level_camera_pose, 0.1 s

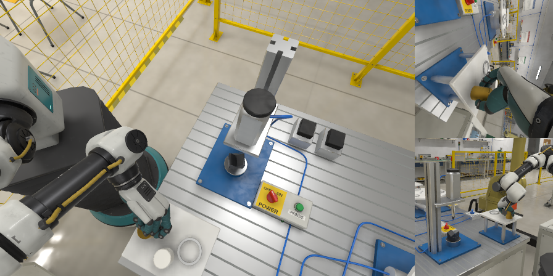R -145 556 20, -22 76 -61, 94 0 -34, 34, tips 15 21 125, 24 69 126, 6 71 125, -10 40 66, -21 39 59. Camera 716, 0 90 43, 100 0 0
R464639255478576439594500466034t500500500i500500500m500500500r500500500l500500500

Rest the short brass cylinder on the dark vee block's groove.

R464639255478576439594501466017t504538486i498482494m500482493r500500497l500500498
